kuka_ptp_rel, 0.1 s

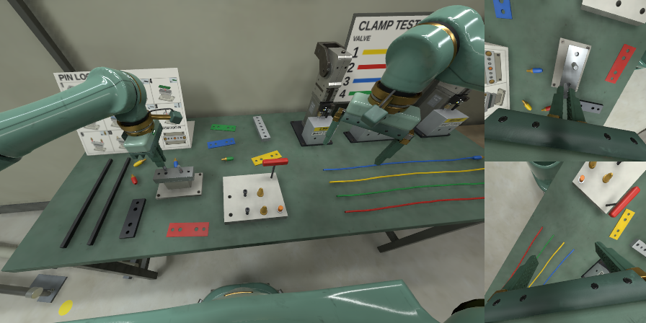R joints 116 67 -96 121 -118 117 -126, 400 -303 214, 0 0 -100, 63 78 0, 110. L joints 87 44 -77 106 125 -120 12, 476 203 135, 0 0 -100, -100 0 0, 9. Torso joints 319. Base. Camera 150 -8 500, 63 -6 -77, -10 -100 0

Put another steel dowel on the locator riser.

R: PTP_REL {A1 -0.03, A2 -0.02, A3 -0.02, A4 -0.09, A5 0.00, A6 -0.03, A7 -0.05}
L: PTP_REL {A1 -0.42, A2 -0.03, A3 0.01, A4 -0.01, A5 -0.50, A6 0.26, A7 -0.17}
L: GRIP(0.0)
